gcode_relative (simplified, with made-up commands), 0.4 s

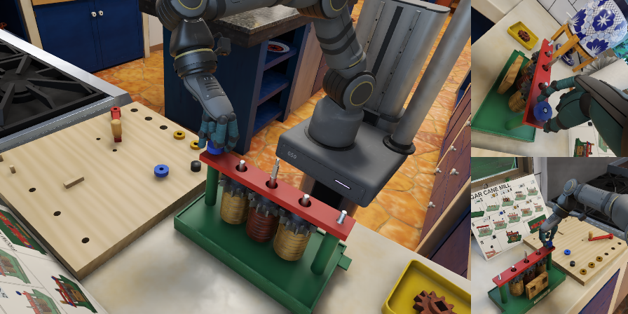R 528 -19 164, 0 0 -100, 26 97 0, 7, tips -4 25 104, 29 53 105, 5 37 62. Base. Camera 846 267 471, -63 -48 -61, -67 74 11

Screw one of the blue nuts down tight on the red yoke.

G91 G1 X-0.3 Y0.2 Z-0.2 A0.0 B0.0 C0.0 S0.0
M100 (thumb) 8.2 3.1 -0.2
M100 (index) -3.8 -4.9 -2.2
